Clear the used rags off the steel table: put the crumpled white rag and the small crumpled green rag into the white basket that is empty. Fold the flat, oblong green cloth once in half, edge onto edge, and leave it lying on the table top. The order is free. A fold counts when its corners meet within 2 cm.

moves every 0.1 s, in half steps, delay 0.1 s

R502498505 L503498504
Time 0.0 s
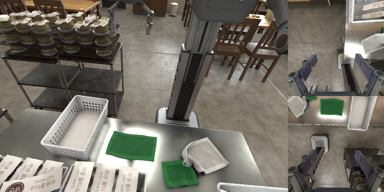C541 R492547386500600500400500510106e467523456 L634585310500600500400500510106e642548389

R502504505e502514496 L503504504
R502518505e502526496 L503518504e499514497
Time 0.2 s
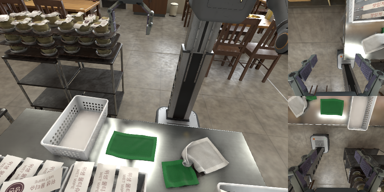C541 R492547386500600500400500510106e467523456 L634585310500600500400500510106e642548389

R502536505e500536500 L502536501e499530497
R502550505e500542504 L502550501e499542497
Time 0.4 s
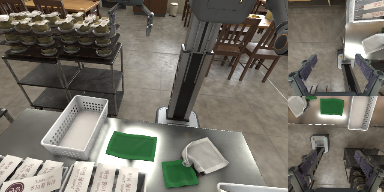C541 R492550386500600500400500510106e467526456 L634589310500600500400500510106e642551389

R502556505e498540508 L502556501e500546500
R502550505e498544504 L501550503e500546500
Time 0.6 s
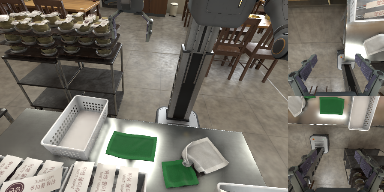C541 R492556386500600500400500510106e467529457 L634594310500600500400500510106e642555389

R502542505e502554496 L503542504e499544497
R502528505e506566485 L503528504e500538496
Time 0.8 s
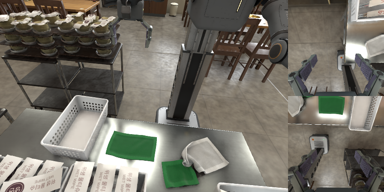C541 R492560386500600500400500510106e466533457 L634599310500600500400500510106e642560389

Re505548487
hold
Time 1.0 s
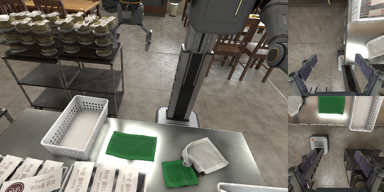C541 R492562386500600500400500510106e467538456 L634601310500600500400500510106e642563389

hold
hold
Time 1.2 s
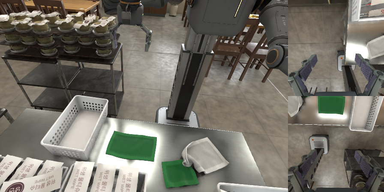C541 R492562386500600500400500510106e467538456 L634600310500600500400500510106e642563389

hold
hold
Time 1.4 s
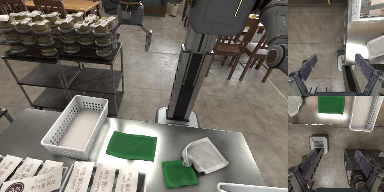C541 R492562386500600500400500510106e467538456 L634600310500600500400500510106e642563389

R501500503
R499502497498500499500
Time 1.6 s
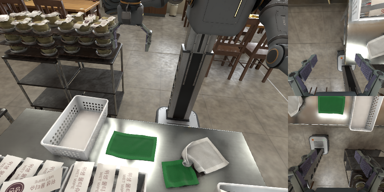C541 R492562386500600500400500510106e467538456 L634601310500600500400500510106e642563389

R496504486493502496500
R490508467487502495500
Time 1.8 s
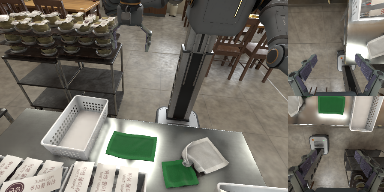C541 R492563384501600499401501510106e467539455 L634601310500600500400500510106e642563389

R487514449483504493500
R483522431480504491500
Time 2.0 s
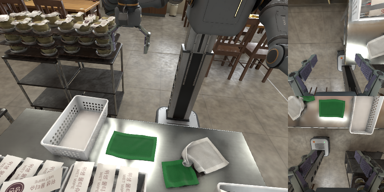C541 R490564380503600494401504511106e468542454 L634600310500600500400500510106e642563389

R480530416476506489500
R477540403474506488500
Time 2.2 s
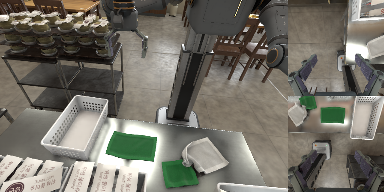C541 R488567372507599487401509512106e471549450 L634601310500600500400500510106e642563389

R480552395474506490500
R487566390477506492500
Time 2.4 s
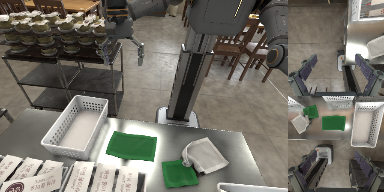C541 R486571363511597479402514513106e475556445 L634601310500600500400500510106e642563389

R500578388481504494500
R516592388484502496500
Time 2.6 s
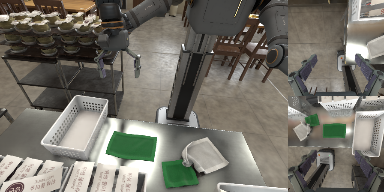C541 R485578352514596474402518513106e482563438 L634601310500600500400500510106e642563389

R534602391488498500500
R558610397494494503500
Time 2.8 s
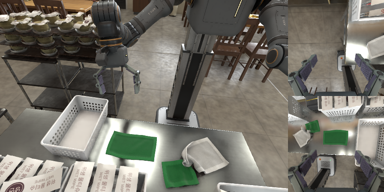C541 R487588342515594470403519512106e490570431 L634601310500600500400500510106e642563389

R583612406499488506500
R607610417502480508500
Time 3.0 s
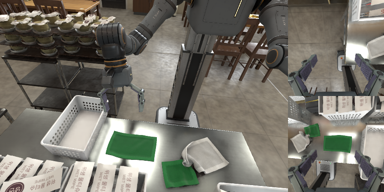C541 R493599332515594471402518509106e501574424 L634601310500600500400500510106e642563389

R628602428503474511500
R643588442504468514500
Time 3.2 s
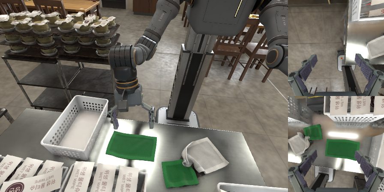C541 R504609325515595474401516502106e512576417 L634601310500600500400500510106e642563389

R651574453505464516500
R652560464505462516500
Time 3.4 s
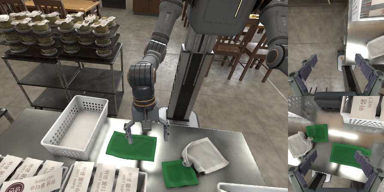C541 R518617320513597478401511491106e524576413 L634601310500600500400500510106e642563389

R646546475505464516500
R632532483504466514500
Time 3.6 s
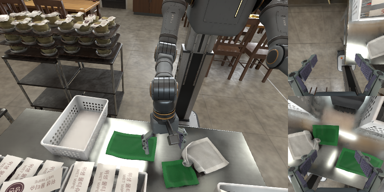C541 R532622317511598481402507479106e534575409 L634601310500600500400500510106e642563389

R614520492502468513500
R589510496501474510500
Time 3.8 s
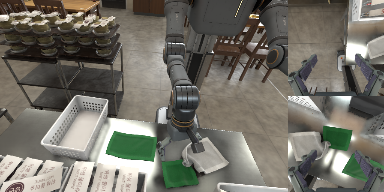C541 R543624316508598483405503469106e541573407 L634601310500600500400500510106e642563389

R564506500499482506500
R536502501499490502500
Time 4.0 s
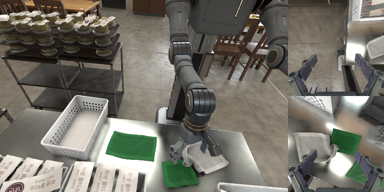C541 R550625316507599484407500462106e546572407 L634601310500600500400500510106e642563389

hold
R501498503500498500500
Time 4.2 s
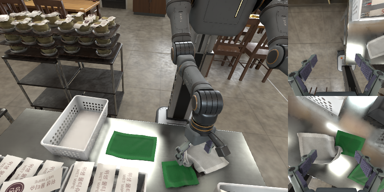C541 R552625315507598484408500461106e547572406 L634601310500600500400500510106e642563389

hold
hold
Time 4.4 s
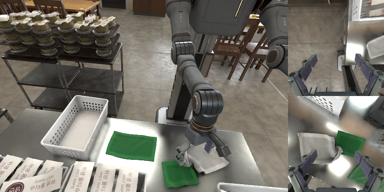C541 R551625315507599484408500460106e547572406 L634601310500600500400500510106e642563389

hold
hold
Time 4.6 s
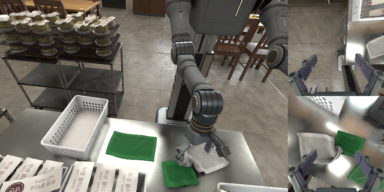C541 R551625315507599484408500460106e547572406 L634601310500600500400500510106e642563389

hold
R500496504
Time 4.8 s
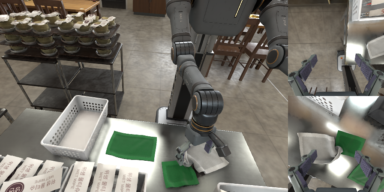C541 R551625315507598484408500460106e547572406 L634601310500600500400500510106e642563389

R499496506
hold
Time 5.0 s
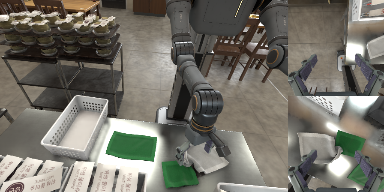C541 R551625316507598484408500460106e547572407 L634601310500600500400500510106e642563389

R500496504
hold
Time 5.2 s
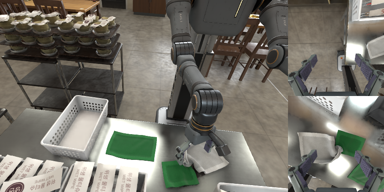C541 R551625316507598484408500460106e547573407 L634601310500600500400500510106e642563389

hold
R501522503500500500484
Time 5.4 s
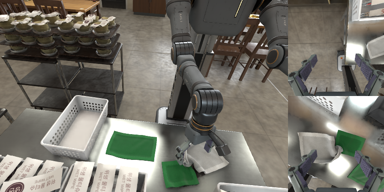C541 R551625316507598484408500460106e547573407 L634601310500600500400500510106e642563389

R501546503
R498562504
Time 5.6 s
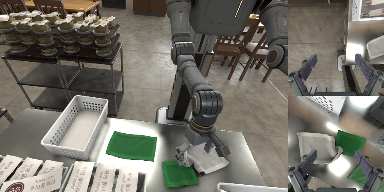C541 R552629316507599484408500460103e547573407 L634601310500600500400500510106e642563389

R499556502
R499546502
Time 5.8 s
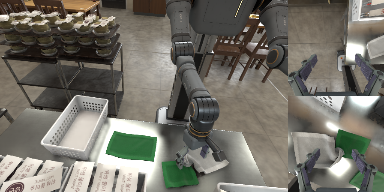C541 R551635316507599485408500460090e546572406 L634601310500600500400500510106e642563389

R501534503
R500518504
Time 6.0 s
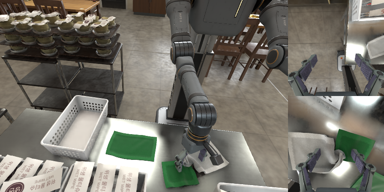C541 R551639316507599485408500460090e546572406 L634601310500600500400500510106e642563389

R500506504
hold
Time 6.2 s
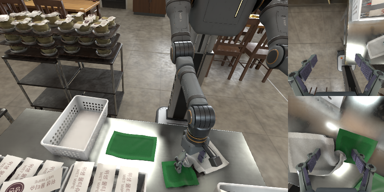C541 R551639316507599484408500460090e546572406 L634601310500600500400500510106e642563389

hold
hold
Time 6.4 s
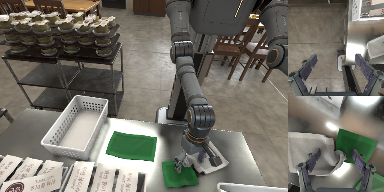C541 R551640316507598484408500460090e546571406 L634601310500600500400500510106e642563389

R500498504500500500480
R499494506
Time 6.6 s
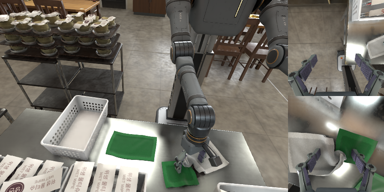C541 R551639316507598484408500460090e546572406 L634601310500600500400500510106e642563389

R499490506500500500460
R499490506
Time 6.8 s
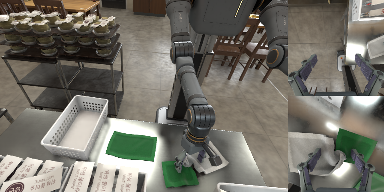C541 R551639316507598484408500460079e546572406 L634601310500600500400500510106e642563389

R499492506500500500460
R500498504500500500463 L499498502
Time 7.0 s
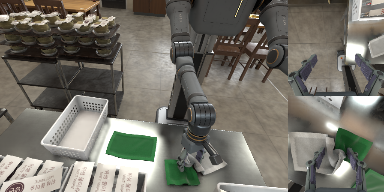C541 R551637316507598484408500460053e546572407 L634601310500600500400500510106e642563389

R498502504
R498504504
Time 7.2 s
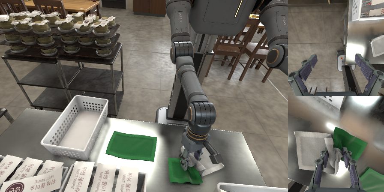C541 R551637316507598484408500460031e546572407 L634600310500600500400500510106e642563389

hold
hold
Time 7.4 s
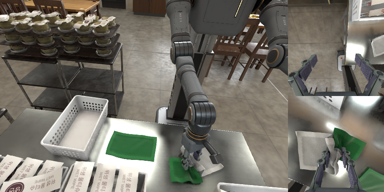C541 R551637316507598484408500460031e546572407 L634601310500600500400500510106e642563389

R498506504500500500469
hold
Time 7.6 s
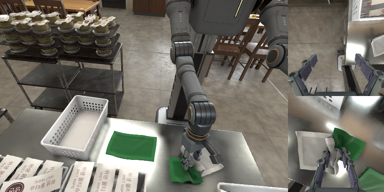C541 R551637316507598484408500460027e546572407 L634601310500600500400500510106e642563389

hold
R500504504
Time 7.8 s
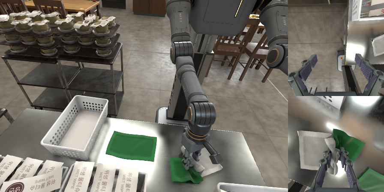C541 R551637316507598484408500460020e546572406 L634601310500600500400500510106e642563389

hold
hold
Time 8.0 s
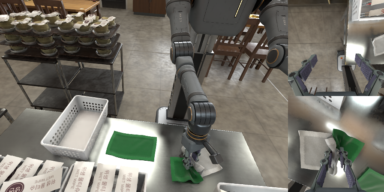C541 R551637316507598484408500460018e546572407 L634601310500600500400500510106e642563389

hold
hold
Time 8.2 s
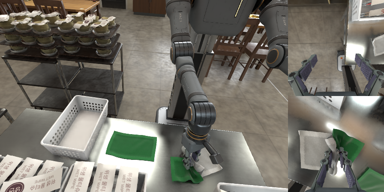C541 R551637316507598484408500460018e546572407 L634601310500600500400500510106e642563389

R494482506497502501500
R491462509495502502500
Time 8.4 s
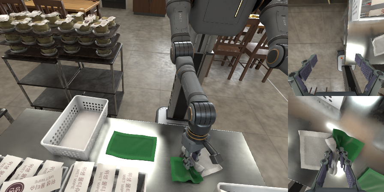C541 R551636316507598483408500461018e546573407 L634601310500600500400500510106e642563389

R486434508492504502500
R485414510490504501500
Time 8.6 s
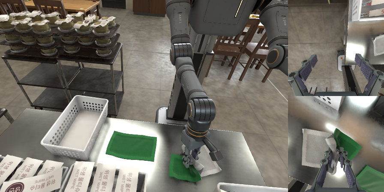C541 R550631317506598481408498462018e546576410 L634601310500600500400500510106e642563389

R483396511488506500500
R480388512487506502500
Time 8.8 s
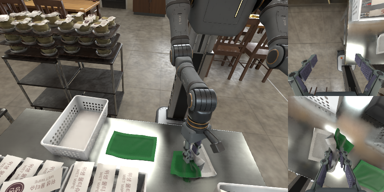C541 R548622318506597477407497463018e547578412 L634601310500600500400500510106e642563389

R478380511486506501500
R476380510485508503500
